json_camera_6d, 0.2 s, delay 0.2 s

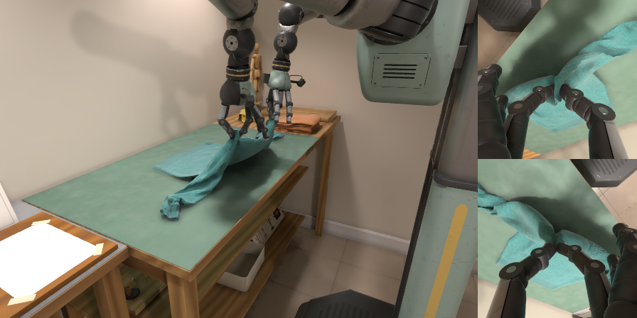R 118 -156 1010, -13 94 33, 32 35 -88, 0, tips 0 -11 146, 23 78 145, 0 5 148, -23 78 145. L -7 -72 797, -3 87 48, -97 10 -24, 0, tips 0 10 145, 23 -78 145, 0 -6 147, -23 -77 145. Base. Camera 1207, -1 -93 -36
{"right": {"position": [0.118, -0.156, 1.010], "rotation": [0.937, 0.012, 0.350, 0.323, 0.354, -0.878], "gripper": 0.000, "thumb": [0.000, -0.011, 0.146], "index": [0.023, 0.078, 0.145], "middle": [0.000, 0.005, 0.148], "ring": [-0.023, 0.078, 0.145]}, "left": {"position": [-0.007, -0.072, 0.797], "rotation": [0.255, 0.476, -0.842, -0.966, 0.096, -0.239], "gripper": 0.000, "thumb": [0.000, 0.010, 0.145], "index": [0.023, -0.078, 0.145], "middle": [0.000, -0.006, 0.147], "ring": [-0.023, -0.077, 0.145]}, "base": [0.000, 0.000, 0.000]}

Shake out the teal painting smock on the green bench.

{"right": {"position": [0.102, -0.213, 1.003], "rotation": [0.952, 0.154, 0.266, 0.195, 0.365, -0.910], "gripper": 0.000, "thumb": [0.000, 0.020, 0.126], "index": [0.023, 0.078, 0.145], "middle": [0.000, -0.040, 0.112], "ring": [-0.023, 0.078, 0.145]}, "left": {"position": [-0.028, -0.129, 0.785], "rotation": [0.370, 0.549, -0.749, -0.924, 0.137, -0.356], "gripper": 0.000, "thumb": [0.000, -0.020, 0.127], "index": [0.023, -0.078, 0.145], "middle": [0.000, 0.037, 0.114], "ring": [-0.023, -0.078, 0.145]}, "base": [0.000, 0.000, 0.000]}
